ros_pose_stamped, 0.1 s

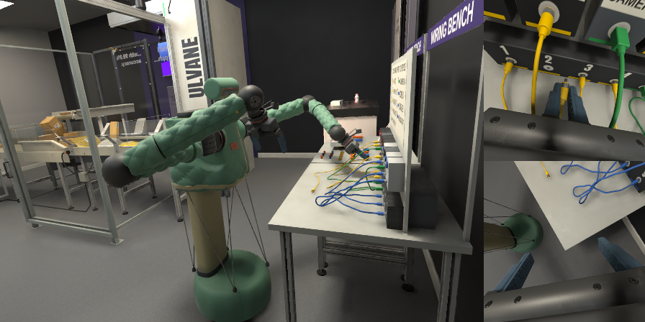R 524 -460 1163, 12 40 -91, 96 -30 0, 110. L 836 224 950, 72 -1 -69, -1 -100 0, 13. Base. Camera 869 -1405 1374, -43 87 -24, 90 42 -10
right_pose: {position: {x: 0.5239, y: -0.4600, z: 1.1627}, orientation: {x: -0.786, y: -0.579, z: -0.173, w: 0.130}}
right_gripper: {position: 0.1100}
left_pose: {position: {x: 0.8358, y: 0.2237, z: 0.9505}, orientation: {x: 0.920, y: -0.004, z: 0.392, w: 0.002}}
left_gripper: {position: 0.0126}
base: {forward: 0.0000, left: 0.0000, turn_left: 0.000}

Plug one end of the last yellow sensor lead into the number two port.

right_pose: {position: {x: 0.5238, y: -0.4603, z: 1.1625}, orientation: {x: -0.786, y: -0.579, z: -0.173, w: 0.129}}
left_pose: {position: {x: 0.8441, y: 0.2285, z: 0.9117}, orientation: {x: 0.920, y: 0.007, z: 0.392, w: -0.002}}
left_gripper: {position: 0.0000}
